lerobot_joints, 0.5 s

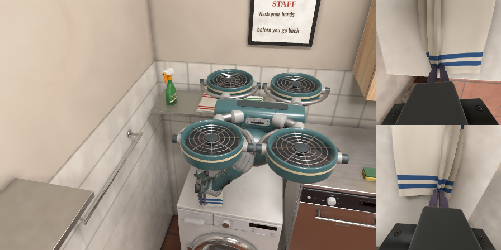R joints -2 -3 2 82 -3 -80 -100, 251 -189 874, 0 0 -100, 99 15 0, 4. L joints 29 -1 -80 59 31 -68 -14, 234 -7 869, 0 -1 -100, -99 -17 0, 7. Torso joints 785. Camera -40 1141 2225, 23 -79 -56, -97 -25 -5
{"right_j1.pos": -2.0, "right_j2.pos": -3.4, "right_j3.pos": 2.0, "right_j4.pos": 82.3, "right_j5.pos": -3.2, "right_j6.pos": -80.1, "right_j7.pos": -100.3, "right_grip.pos": 5, "left_j1.pos": 29.3, "left_j2.pos": -0.9, "left_j3.pos": -79.8, "left_j4.pos": 58.6, "left_j5.pos": 31.5, "left_j6.pos": -67.7, "left_j7.pos": -14.4, "left_grip.pos": 9, "t1.pos": 785.3}

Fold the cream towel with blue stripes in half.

{"right_j1.pos": -1.8, "right_j2.pos": -3.1, "right_j3.pos": 2.2, "right_j4.pos": 80.5, "right_j5.pos": -2.7, "right_j6.pos": -78.6, "right_j7.pos": -100.5, "right_grip.pos": 28, "left_j1.pos": 29.1, "left_j2.pos": -0.9, "left_j3.pos": -79.9, "left_j4.pos": 58.1, "left_j5.pos": 31.5, "left_j6.pos": -67.5, "left_j7.pos": -14.5, "left_grip.pos": 8, "t1.pos": 784.9}
